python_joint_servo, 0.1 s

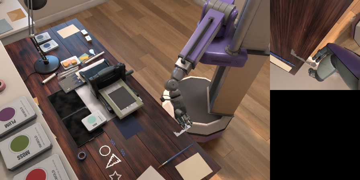R joints -60 65 29 61 -56 82, 172 573 0, -58 82 0, -1 0 -100, 29, tips 15 25 122, 21 69 123, 4 70 123, -12 70 120, -28 72 108. Torso joints 580. Camera 339 1228 1084, 10 -61 -78, -99 -16 -1
arm.servo_j([-1.055, 1.128, 0.029, 1.072, -0.977, 1.438])
arm.gripper.move(0.029)
arm.move_thumb(0.015, 0.025, 0.122)
arm.move_index(0.021, 0.069, 0.123)
arm.move_middle(0.004, 0.070, 0.123)
arm.move_ring(-0.012, 0.070, 0.120)
arm.move_little(-0.028, 0.072, 0.108)
torso.move(0.580)

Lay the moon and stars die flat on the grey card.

arm.servo_j([-1.057, 1.128, 0.028, 1.073, -0.962, 1.449])
arm.gripper.move(0.019)
arm.move_thumb(0.015, 0.030, 0.122)
arm.move_index(0.021, 0.064, 0.123)
arm.move_middle(0.004, 0.065, 0.123)
arm.move_ring(-0.012, 0.064, 0.120)
arm.move_little(-0.028, 0.068, 0.108)
